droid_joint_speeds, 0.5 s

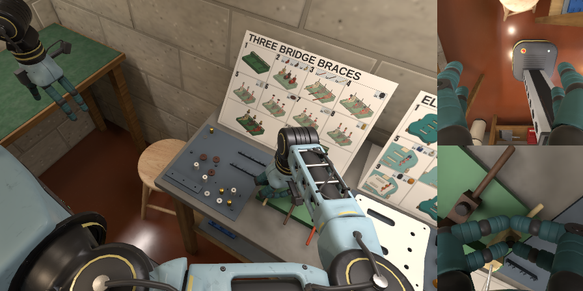R joints 83 64 -100 100 84 -74 -96, 465 -319 890, 0 0 -100, -68 74 0, 0, tips 19 -7 109, 19 7 109, -19 10 110, -19 -10 110. L joints -7 126 13 140 -62 66 -39, 318 250 1047, 0 0 -100, 0 -100 0, 112, tips 19 66 131, 19 -66 131, -19 -66 131, -19 66 131. Torso joints 729. Base. Camera 93 -344 1553, 51 29 -81, 52 -86 2

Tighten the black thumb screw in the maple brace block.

[0.00, -0.03, 0.00, 0.07, -0.02, -0.02, 1.98, 1.00, 0.000, 0.000, -0.004, 0.000, -0.005, -0.005, 0.000, -0.006, -0.007, 0.000, 0.008, -0.007, 0.01, 0.00, 0.00, 0.00, 0.01, 0.01, 0.00, 0.00, 0.000, 0.000, 0.000, 0.000, 0.000, 0.000, 0.000, 0.000, 0.000, 0.000, 0.000, 0.000, -0.002, 0.000, 0.000, 0.000]
